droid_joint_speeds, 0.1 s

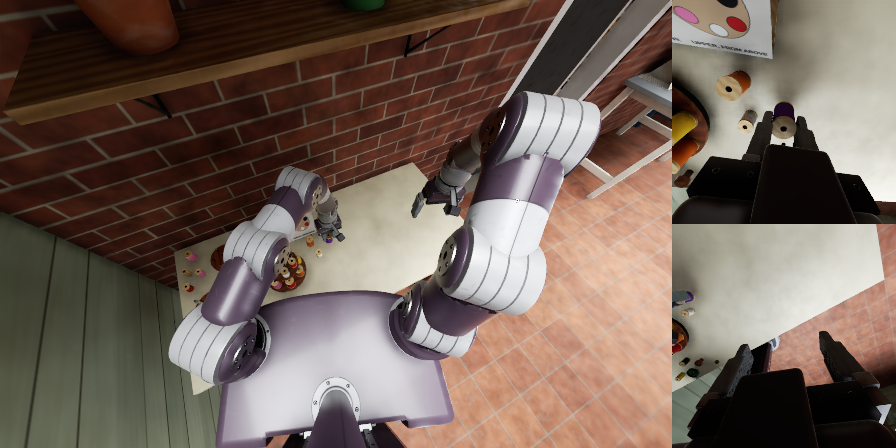R joints 25 13 30 101 0 36 -25, 386 -341 1131, 0 0 -100, 0 -100 0, 94. L joints -27 75 6 76 0 22 44, 465 -21 874, 1 0 -100, 28 -96 1, 31. Torso joints 882. Base. Camera 11 -8 1742, 50 -5 -86, -10 -100 0

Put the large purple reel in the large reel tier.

[0.00, 0.01, 0.00, -0.01, 0.00, 0.00, 0.01, 0.00, 0.01, -0.20, 0.02, 0.16, 0.00, 0.03, -0.01, 0.77, 0.000, 0.000, 0.000, 0.00]
